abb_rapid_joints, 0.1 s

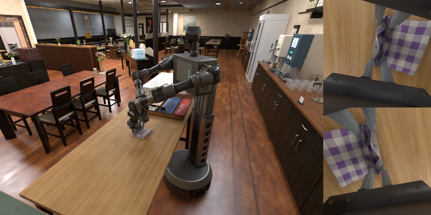R joints 73 8 -116 87 -64 -24 133, 480 -109 25, 15 -9 -98, 58 -80 16, 20. L joints 73 -12 -123 42 -47 16 9, 564 -45 28, -2 -21 -98, -58 80 -16, 20. Torso joints 860. Base. Camera 841 1081 841, -38 -81 -45, -90 43 0
T_ROB_R: MoveAbsJ [73.5,8.3,-116.5,86.8,-64.0,-24.2,133.2], vmax, fine, tool0;
T_ROB_R: g_MoveTo 20.3;
T_ROB_L: MoveAbsJ [73.1,-12.0,-122.7,42.4,-47.3,15.5,9.3], vmax, fine, tool0;
T_ROB_L: g_MoveTo 20.4;
Set_torso [860.1];
Set_base [0.0,0.0,0.0];

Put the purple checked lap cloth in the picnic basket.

T_ROB_R: MoveAbsJ [73.8,8.5,-117.1,86.4,-64.7,-25.3,133.0], vmax, fine, tool0;
T_ROB_R: g_MoveTo 25.2;
T_ROB_L: MoveAbsJ [72.5,-12.9,-122.6,40.1,-45.6,16.0,8.6], vmax, fine, tool0;
T_ROB_L: g_MoveTo 24.4;
